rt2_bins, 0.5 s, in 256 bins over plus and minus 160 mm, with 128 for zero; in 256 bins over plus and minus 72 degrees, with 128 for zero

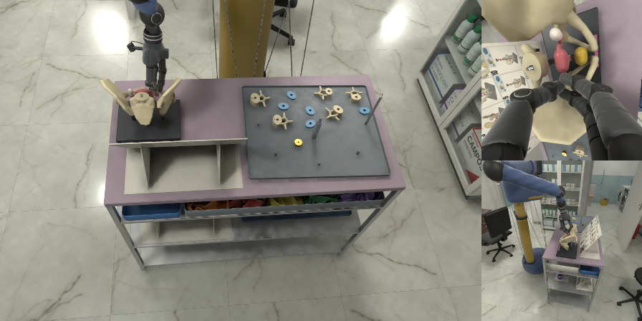R 181 -759 1064, 18 -23 -96, -59 75 -29, 0, tips 0 -6 175, 15 5 177, -15 4 177. Base. Camera 1033 -1203 2159, -34 38 -86, 66 75 6

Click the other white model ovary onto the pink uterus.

0 128 128 131 128 128 128 255 128 127 128 128 129 128 128 129 129 128 128 128
